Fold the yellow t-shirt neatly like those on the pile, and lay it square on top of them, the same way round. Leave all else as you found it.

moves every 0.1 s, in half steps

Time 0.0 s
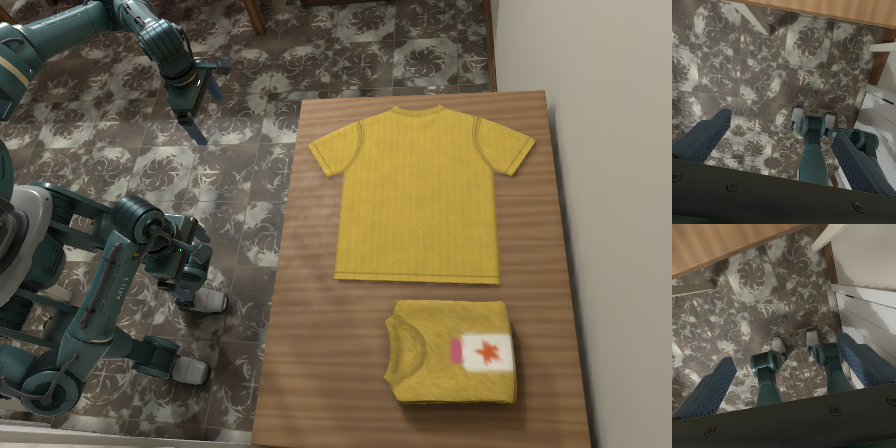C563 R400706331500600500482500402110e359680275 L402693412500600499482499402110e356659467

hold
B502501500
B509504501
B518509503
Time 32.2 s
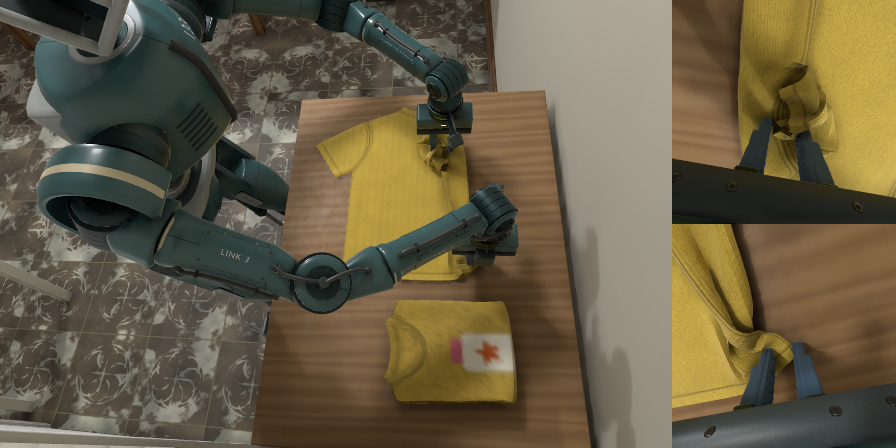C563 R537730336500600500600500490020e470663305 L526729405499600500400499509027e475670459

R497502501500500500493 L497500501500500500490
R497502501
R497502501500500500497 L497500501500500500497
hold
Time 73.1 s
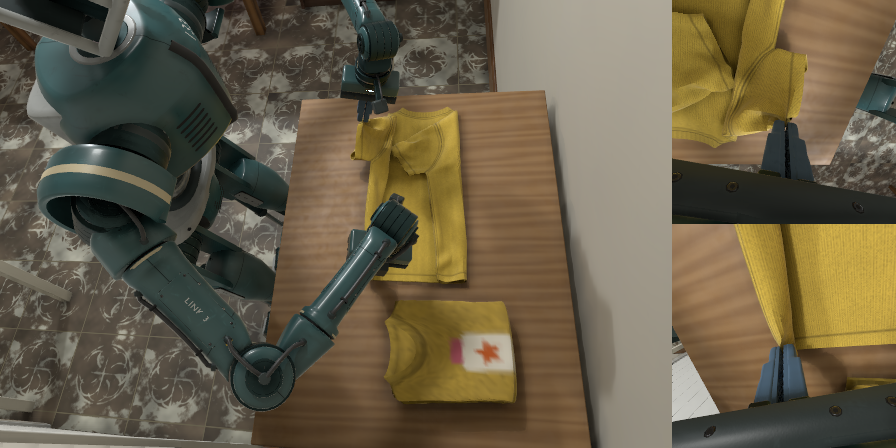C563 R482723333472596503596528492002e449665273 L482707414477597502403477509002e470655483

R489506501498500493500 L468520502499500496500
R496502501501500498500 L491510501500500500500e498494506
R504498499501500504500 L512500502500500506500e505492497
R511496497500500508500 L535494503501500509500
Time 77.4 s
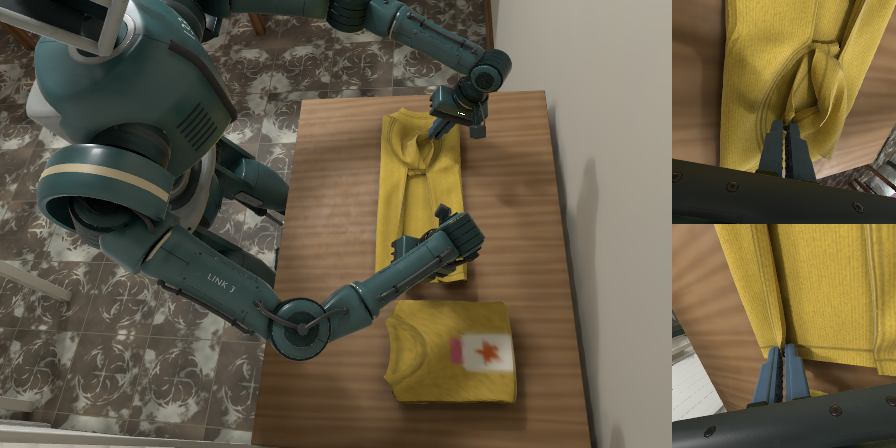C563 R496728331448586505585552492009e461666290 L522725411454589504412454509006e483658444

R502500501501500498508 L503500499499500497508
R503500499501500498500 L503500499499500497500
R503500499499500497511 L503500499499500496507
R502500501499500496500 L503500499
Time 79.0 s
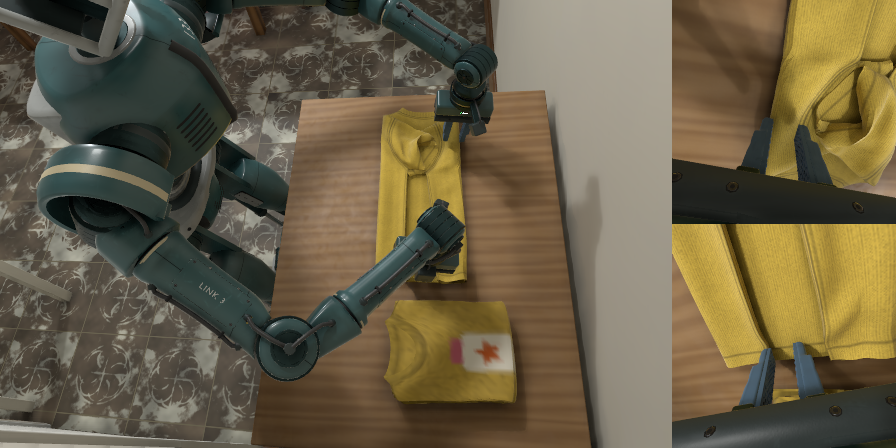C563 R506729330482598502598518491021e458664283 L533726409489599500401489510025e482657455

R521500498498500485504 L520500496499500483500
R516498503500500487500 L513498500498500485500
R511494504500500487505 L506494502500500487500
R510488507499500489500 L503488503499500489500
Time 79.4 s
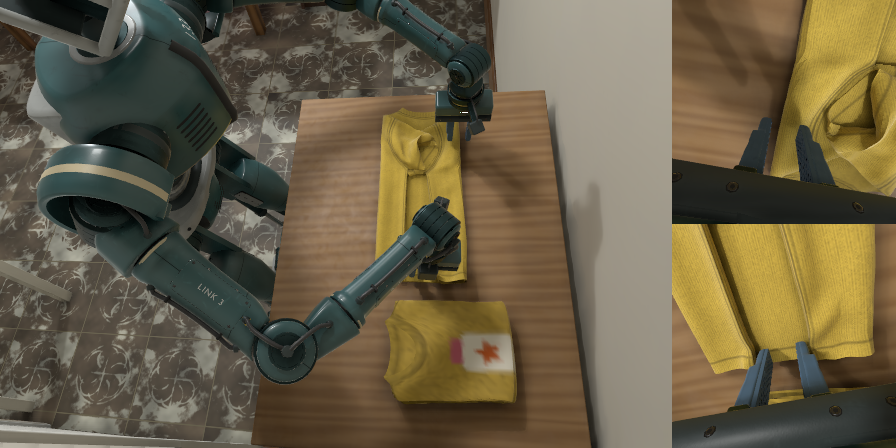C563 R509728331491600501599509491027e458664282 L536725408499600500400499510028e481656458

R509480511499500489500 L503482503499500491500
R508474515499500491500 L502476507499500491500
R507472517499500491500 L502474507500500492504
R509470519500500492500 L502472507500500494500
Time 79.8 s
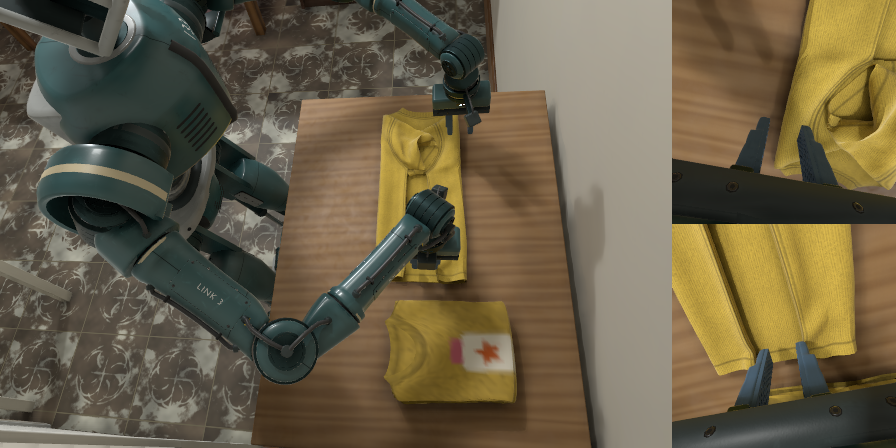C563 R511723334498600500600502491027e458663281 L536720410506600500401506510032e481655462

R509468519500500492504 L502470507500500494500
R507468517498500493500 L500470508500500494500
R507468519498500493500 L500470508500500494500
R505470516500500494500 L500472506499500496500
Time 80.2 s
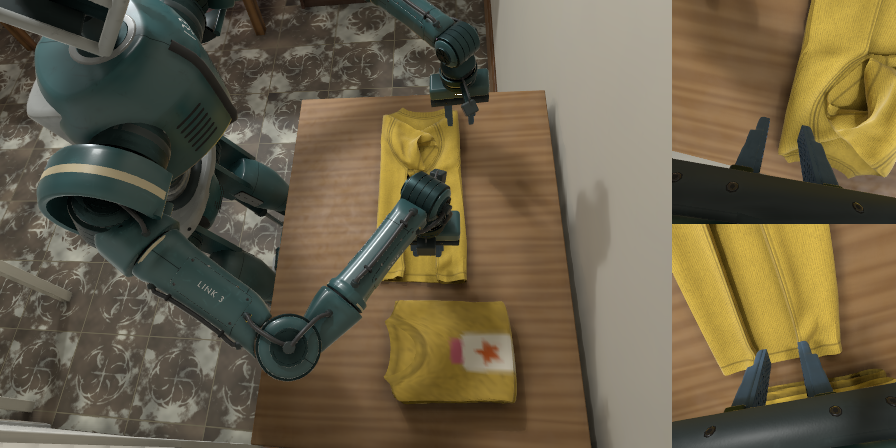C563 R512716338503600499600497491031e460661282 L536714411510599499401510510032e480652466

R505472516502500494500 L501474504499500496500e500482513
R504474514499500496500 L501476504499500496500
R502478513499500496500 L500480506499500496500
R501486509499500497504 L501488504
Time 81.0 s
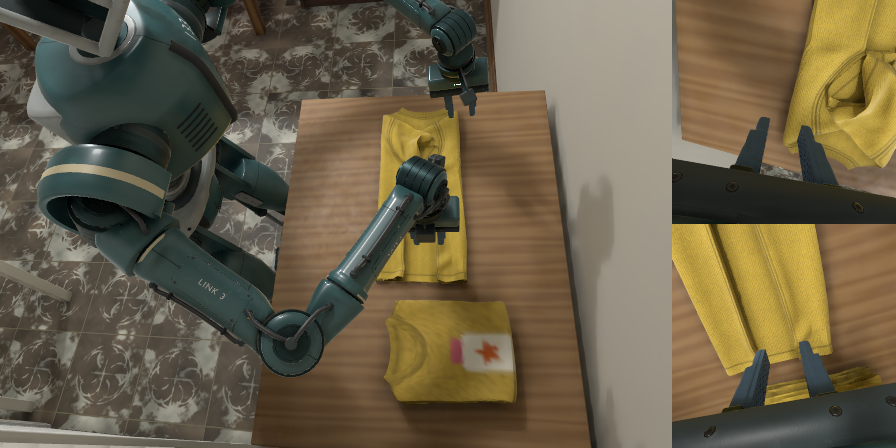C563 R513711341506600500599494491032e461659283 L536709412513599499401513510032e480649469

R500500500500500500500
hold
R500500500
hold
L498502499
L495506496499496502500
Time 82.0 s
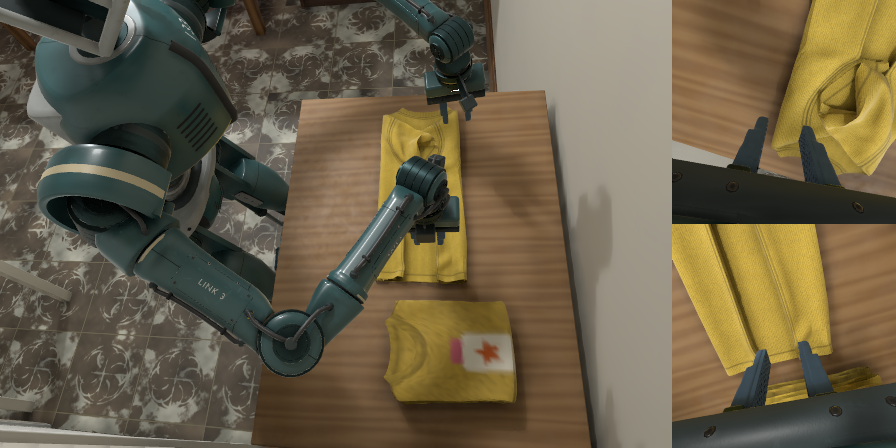C563 R513711341507600500599493491032e461659283 L533712411510600499400510501035e480651468

L473524487500480508494
L473524487500478508500
L473524487500478508500
L473524487500482508500
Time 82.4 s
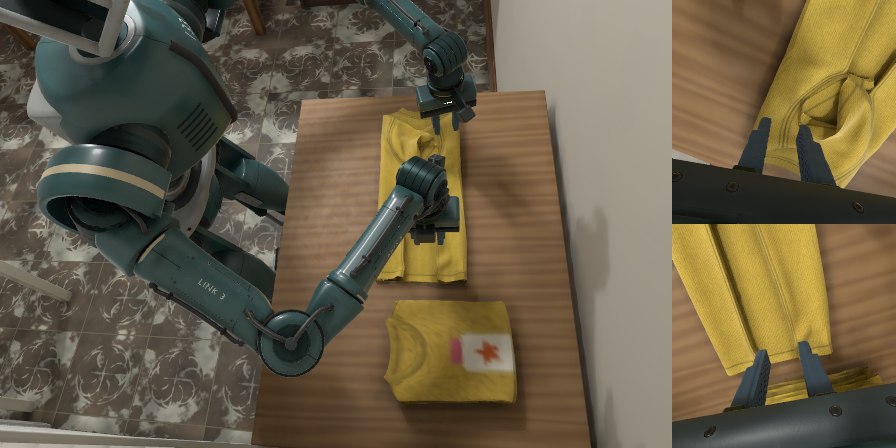C563 R513711341507600500599493491032e461659283 L527717408504600500401504486029e479654467

L476520488498484508500
L480518490498486506500
L484514491499488504500
hold
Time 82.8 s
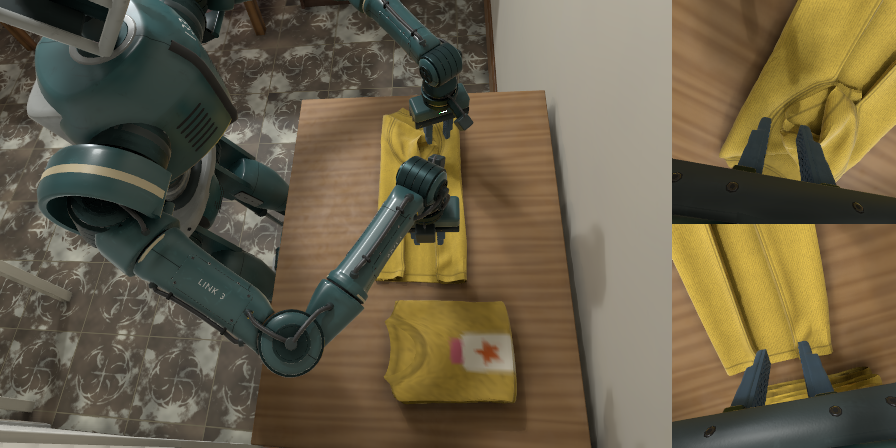C563 R513711341507600500599493491032e461659283 L523721406500600500403500475029e479657466

hold
hold
L500504500
L500508500502500501503
L499514502
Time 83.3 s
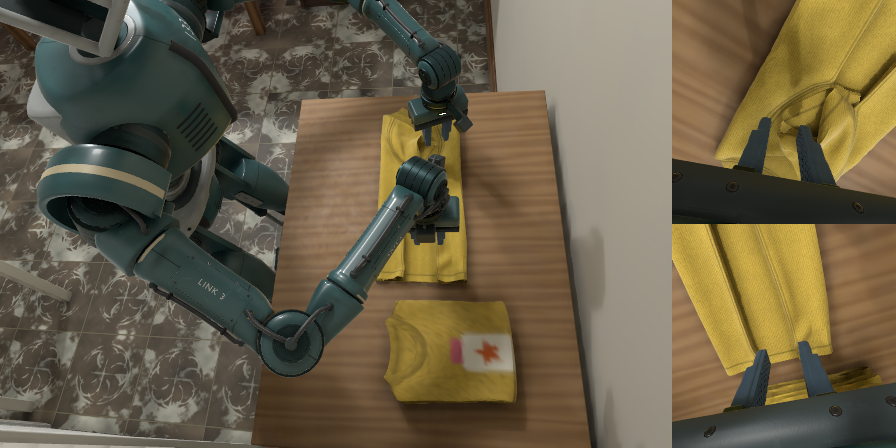C563 R513711341507600500599493491032e461659283 L523722405500600500403499475030e479657466

L499518502500500500495
L500520500500500500500
L502520501
L500518500
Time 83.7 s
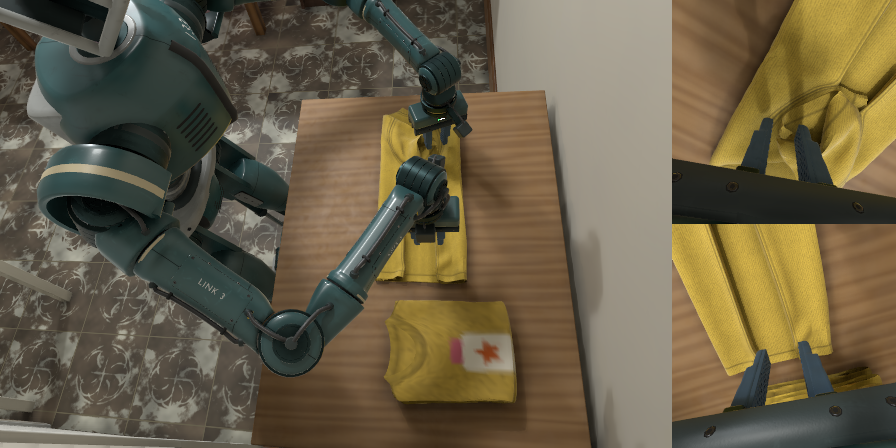C563 R513711341507600500599493491032e461659283 L523726406499600500403499475025e478659465

L500518500
L500514500
L500512500
L500506500500500500497
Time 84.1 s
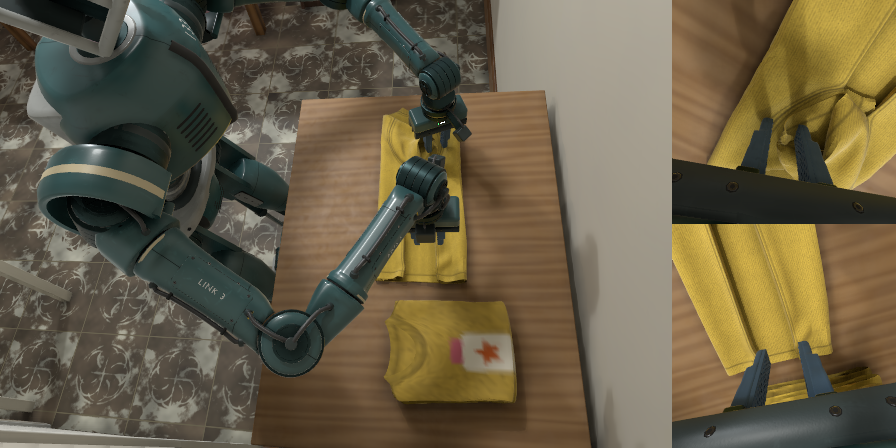C563 R513711341507600500599493491032e461659283 L523729406499600500403499474025e478660464

hold
L500500500500500500490
hold
L500500500500500500510
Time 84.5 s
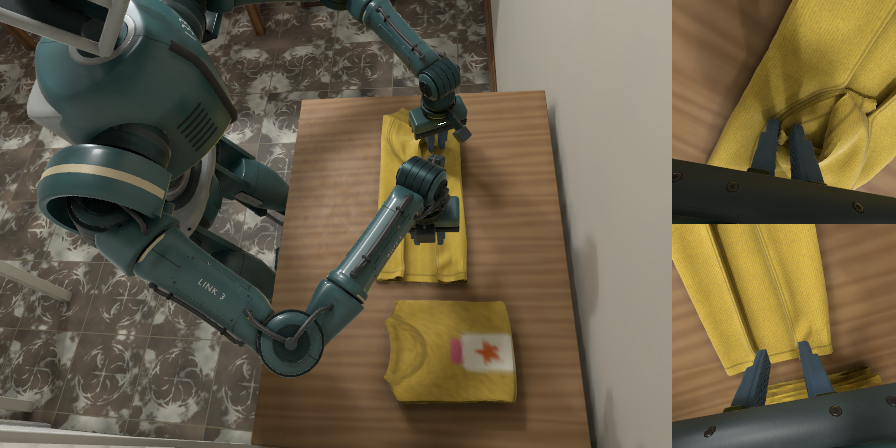C563 R513711341507600500599493491032e461659283 L523729406499600500403499474014e478660464

hold
hold
hold
L498500499500500500493
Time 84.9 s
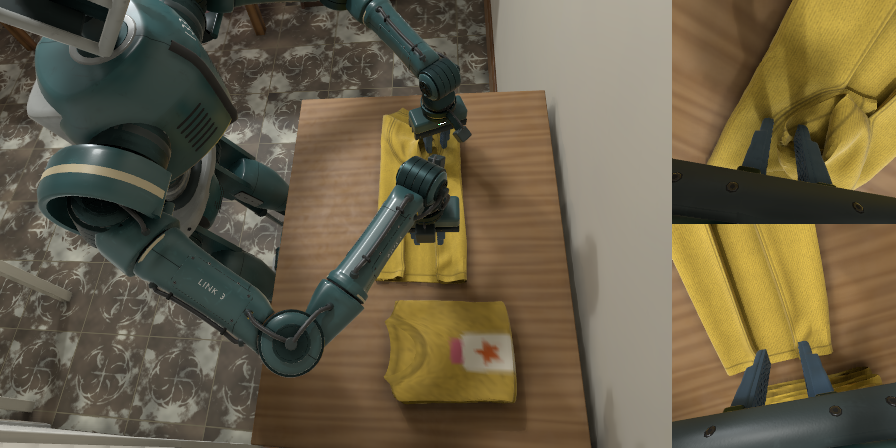C563 R513711341507600500599493491032e461659283 L523729406499600500403499474024e478660464

hold
L496500499
L496500499500500500492
hold
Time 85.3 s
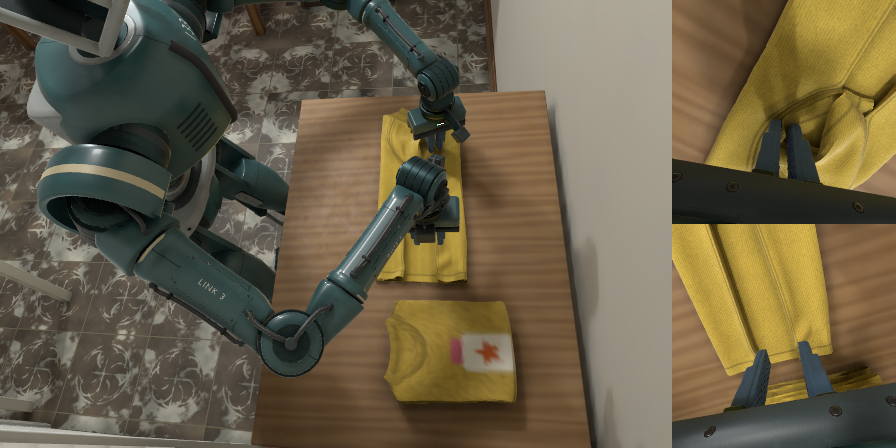C563 R513711341507600500599493491032e461659283 L522729406499600500403499475009e478660464

L498500499500500500497
L498500499
L498500499500500500504
L498500499
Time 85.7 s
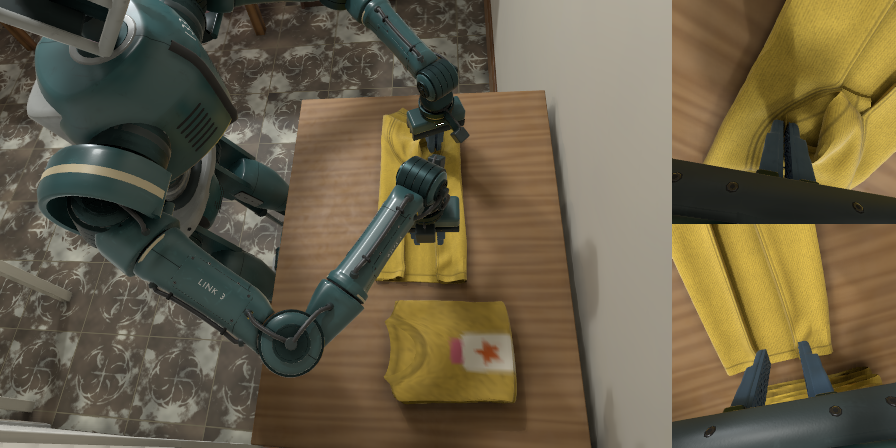C563 R513711341507600500599493491032e461659283 L522729405499600500403499475004e478660465

L496500499500500500495
L496500499
L496500499
hold
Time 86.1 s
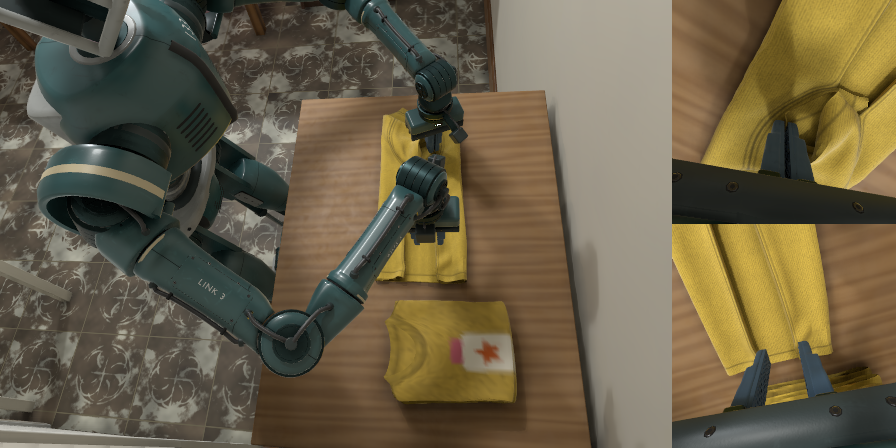C563 R513711341507600500599493491032e461659283 L521729405499600500403499475002e478660465

hold
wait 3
L503498503501502503500
L507498504500502506500
L511496506500504508500
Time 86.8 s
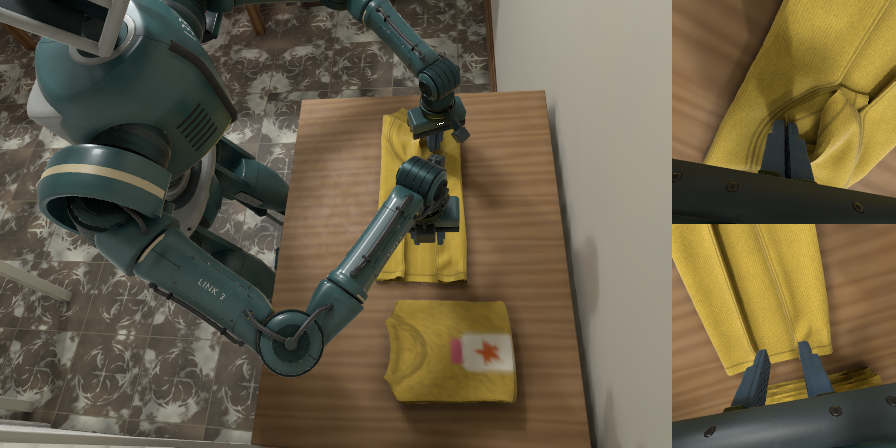C563 R513711341507600500599493491032e461659283 L522729406496600500403497476002e478660464

L514496509501506511500
L515494511501506511500
L517494512500506513500
L516494509500506513500
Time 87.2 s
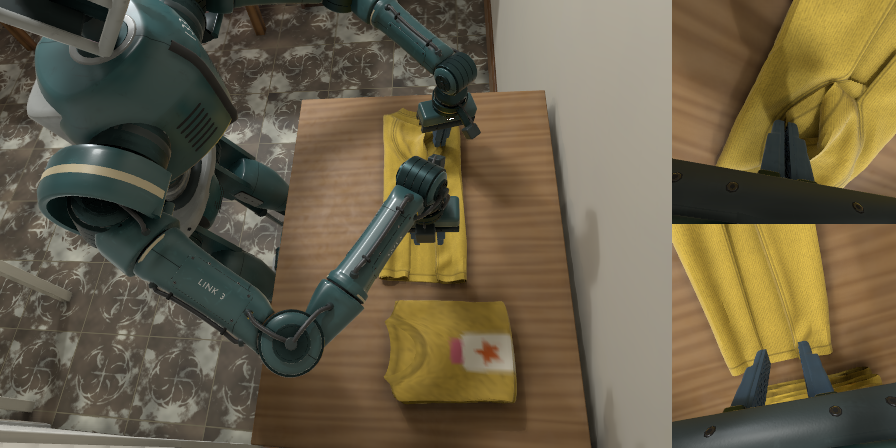C563 R513711341507600499599493491032e461659283 L525728408488599501403488480002e480659461

L514494509501506511500
L512494508500504508500
L510494507500502506500
hold
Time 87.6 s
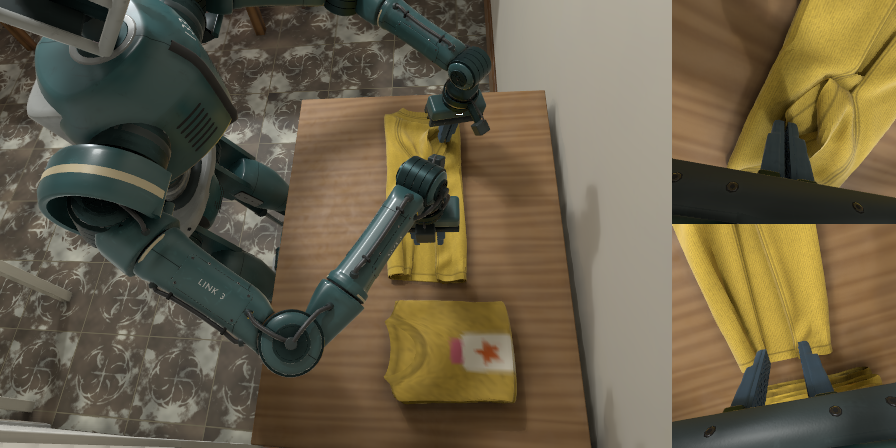C563 R513711341507600499599493491032e461659283 L527727409482598502403483482002e481658457

hold
hold
hold
L496502499499500497500
L493502496499498496500
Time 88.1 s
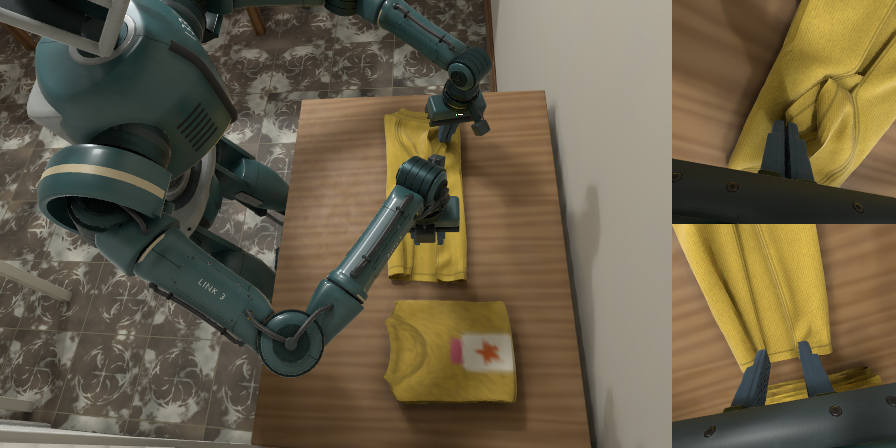C563 R513711341507600500599493491032e461659283 L527727409483599501403484482002e481658457

L490502493500498494500e498496512
L488502490500496494500
L487502489499496491500
L485504489499496491500
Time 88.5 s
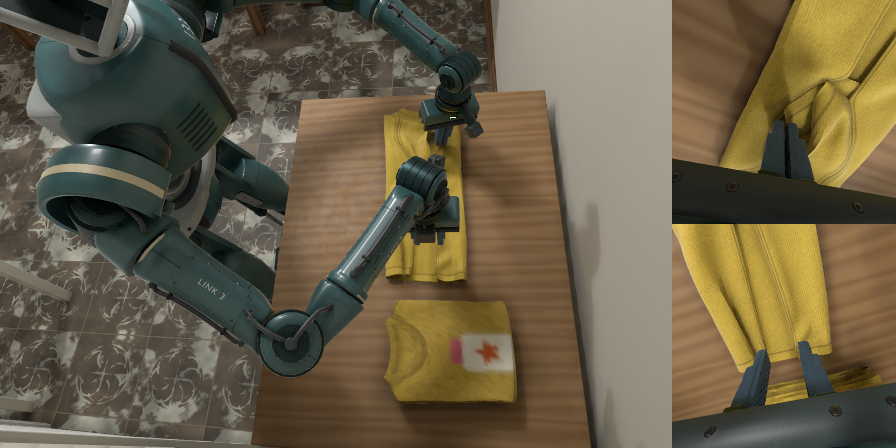C563 R513711341507600500599493491032e461659283 L525727407488599501403489480002e480658460

L483504488499496489500
L483502488501494490500
L485502489499496491500
L486502491499496491500
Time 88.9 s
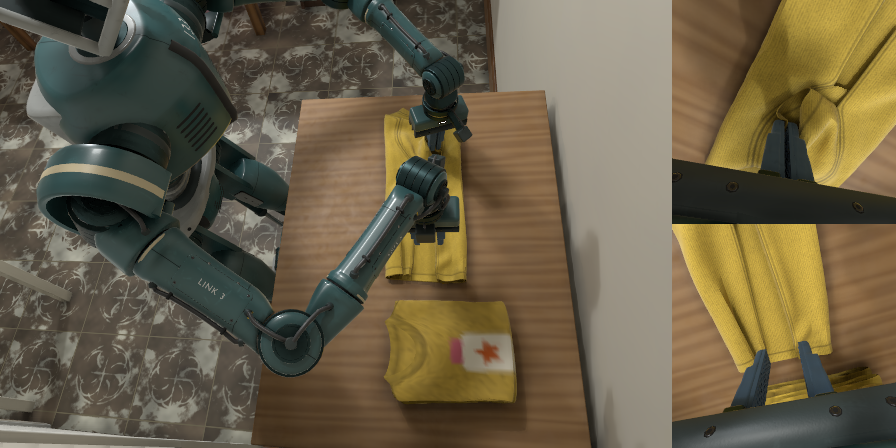C563 R513711341506600500599493491032e461659283 L521728405495600500403496477002e479659463

L489502494500496494500
L491502495499498496500
L495500496
L498500499501500498500
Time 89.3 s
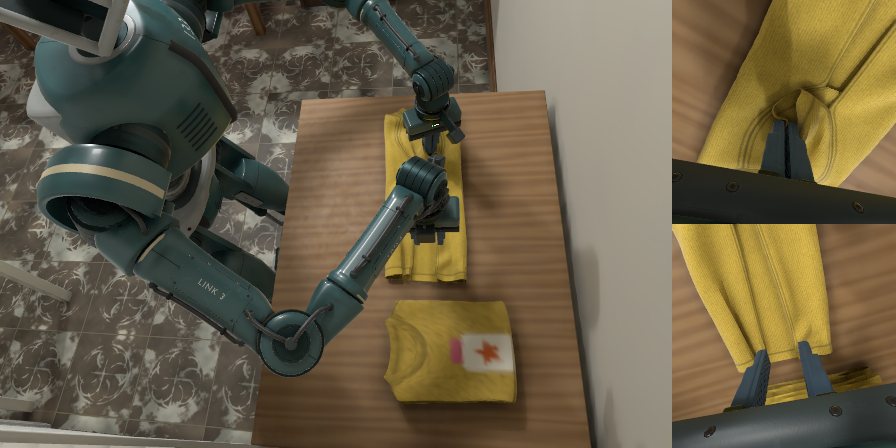C563 R513711341507600500599493491032e461659283 L519728404499600500403499475002e478659465

hold
hold
L504500501
L509500505499500502500
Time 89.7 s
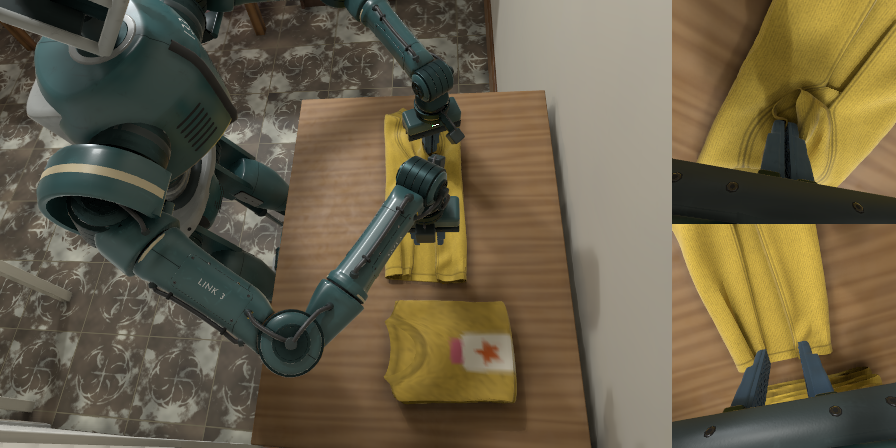C563 R513711341507600500599493491032e461659283 L520728404500600500403500475002e478659465

L513498506499500504500
L513498506
L514498509501502503500
L514498509501502504500
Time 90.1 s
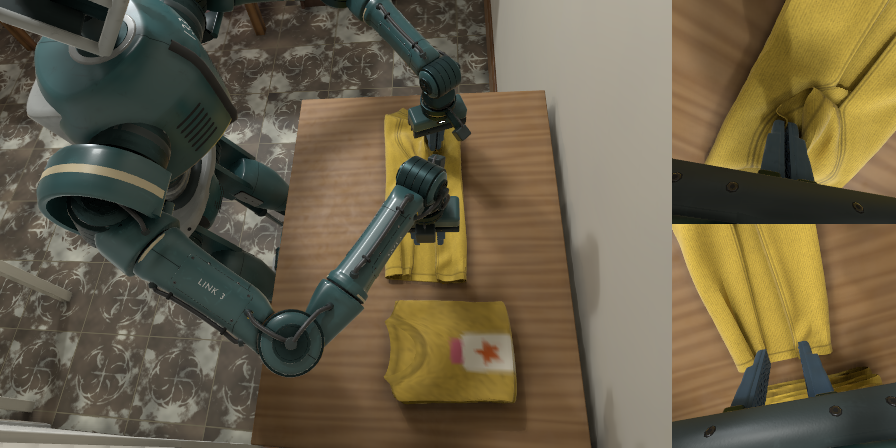C563 R513711341507600500599493491032e461659283 L522728406497600500403497476002e478659464

L514498509501502504500
L514498509501502504500
L510498507501502504500
L507498504501502504514
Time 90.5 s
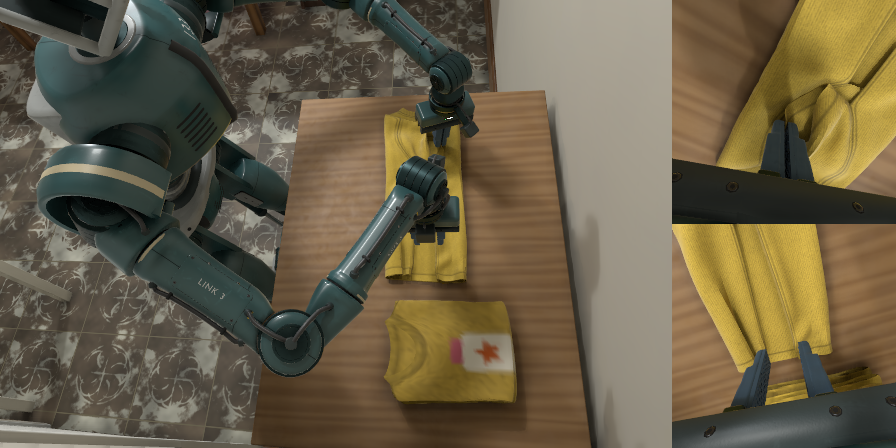C563 R513711341507600500599493491032e461659283 L525727407494600500403494477002e479658462

L506500502499502502508
L506500502500500500514
L506500502500500500500
L508500500500502500509
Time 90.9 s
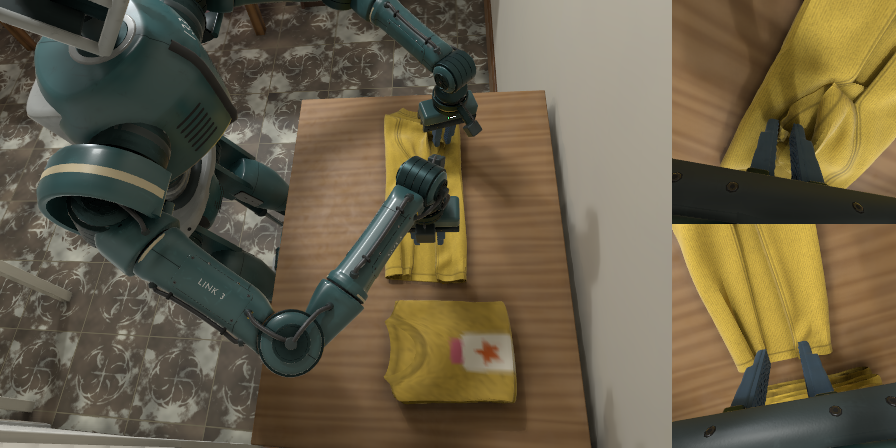C563 R513711341507600500599493491032e461659283 L526727408493600500403493478018e480658461

L515500500499506497500
L522500503499508496500
L522498503499508496500
L518498502499510496500
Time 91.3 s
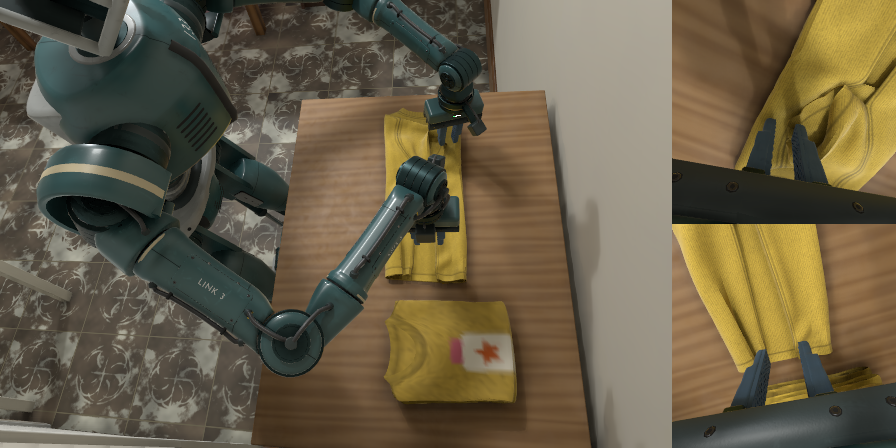C563 R513711341507600499599493491032e461659283 L530727408495600500402495482019e480658460

L511494499499514496500
L505490497499516496504
L500482494499516497500
L499478489501516498505
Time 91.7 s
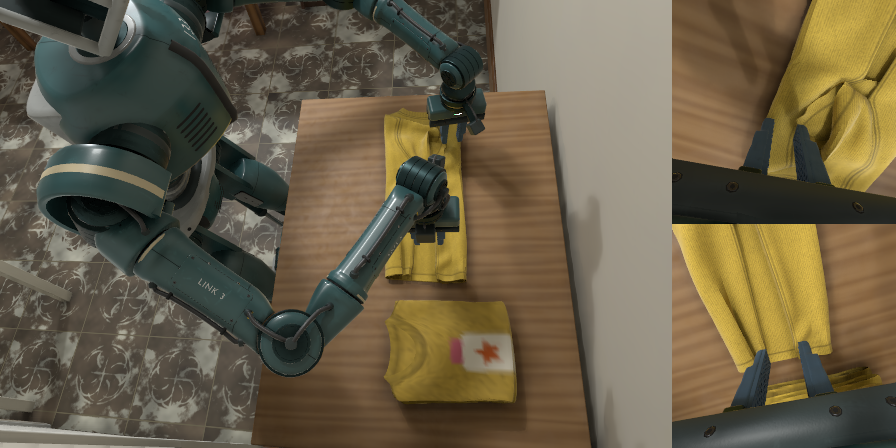C563 R513711341507600500599493491032e461659283 L531725408497600500400497493023e480657460

L500474487501516498500
L498472487501514498500
L498472487499512497500
L500474487498510499500
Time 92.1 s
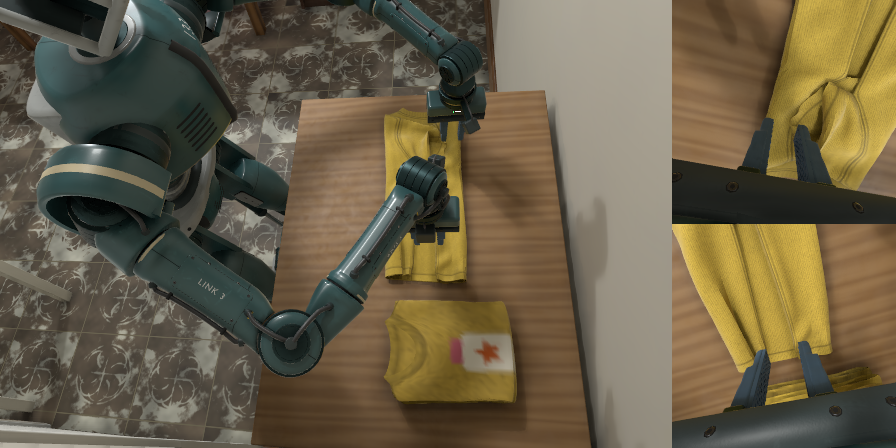C563 R513711341507600500599493491032e461659283 L531719405499600500400499503024e481655460

L500476487500510500505e505482497
L499480489500508500500
L498488493500504500497
hold
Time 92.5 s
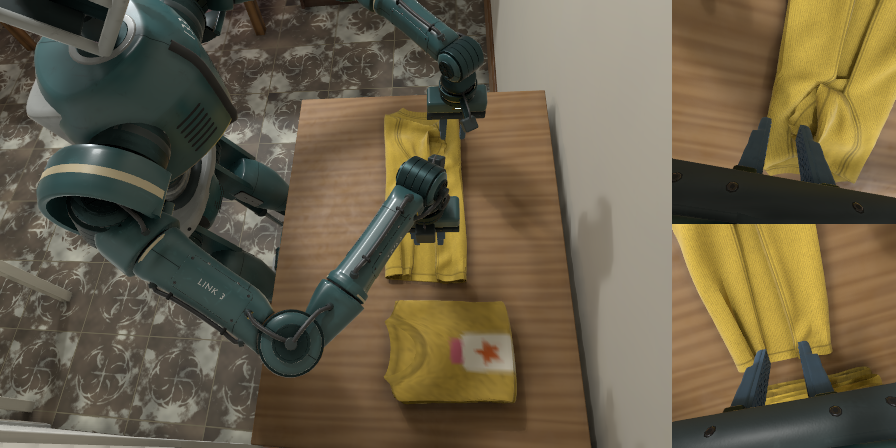C563 R513711341507600500599493491032e461659283 L531715403499600500400499509026e482652459

hold
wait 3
R494510494499500502503 L496504507500500500506
R485520487501500504495 L489508513500500500507
R477530480501500504500 L483512520
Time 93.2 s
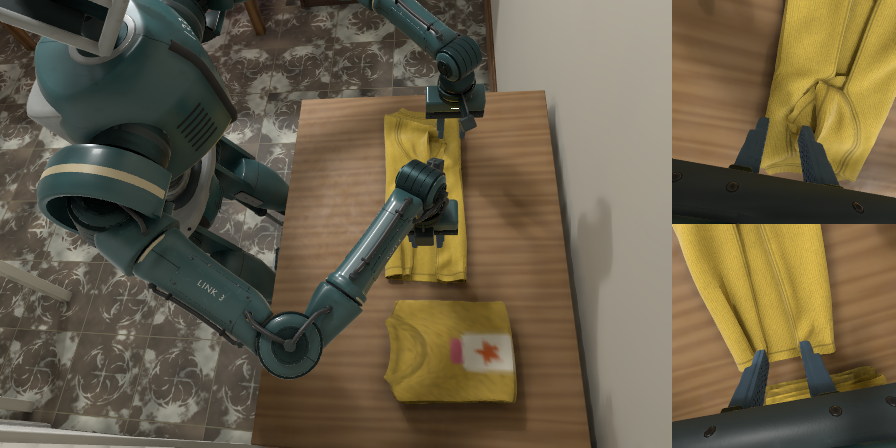C563 R512713339505600500599495491035e460660282 L530716404499600500400499509033e482652461

R472536476501500504489 L480514525501500498504
R470540476501500504500 L479514527
R470538476500500506500e479506479 L479514527500502500503
R475532480 L482512524
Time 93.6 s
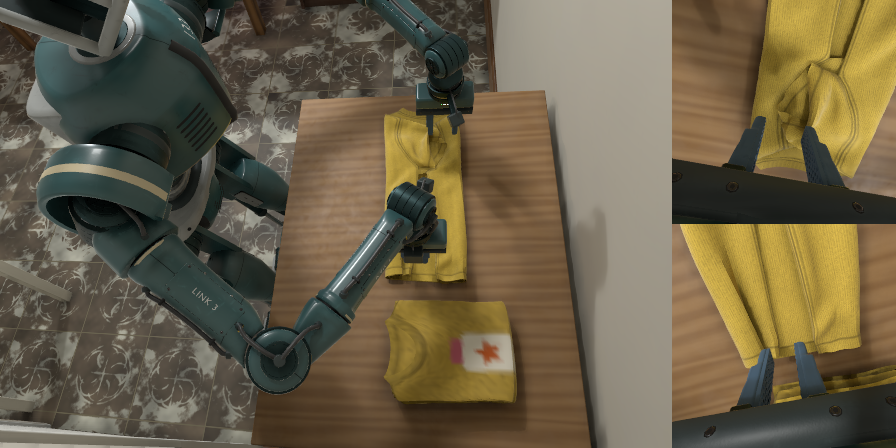C563 R506720334502600500600498491024e456662278 L526719409500600500400500509040e479654467

R482524484501500504500 L486510517
R488516490 L493506510
R497506497500500500503
R500500500500500500500
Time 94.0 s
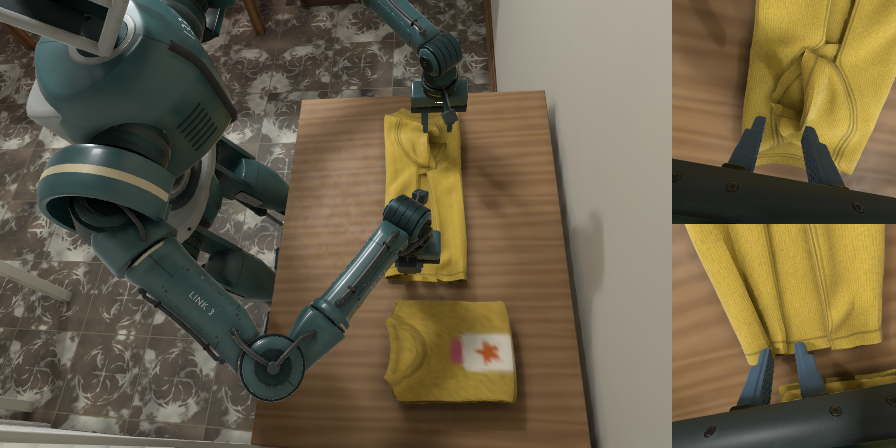C563 R503724332500600500600500491027e454663276 L524720412500600500400500510040e478654470

R500498500500500500495
hold
hold
hold
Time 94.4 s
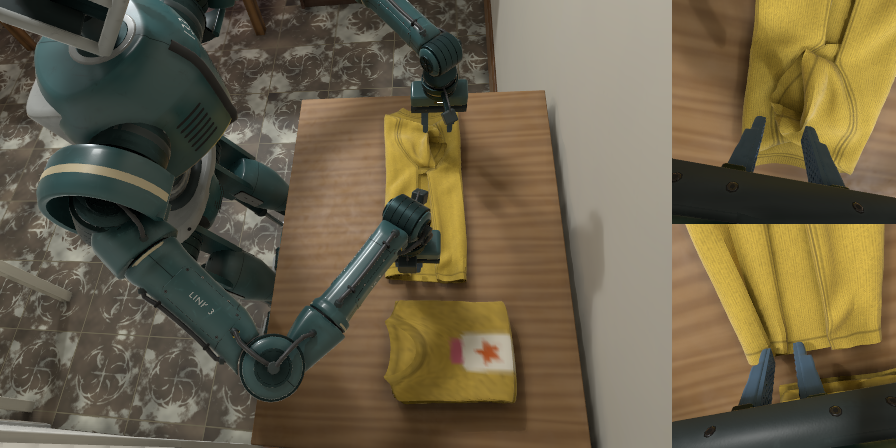C563 R503724332500600500600500491022e454663276 L524720412500600500400500510040e478654470

R501504498 L505504497500492500495
R501506498 L508510496500484500487
R501512498 L508518496500476500500
R503514499500500500504 L506520495500474500500
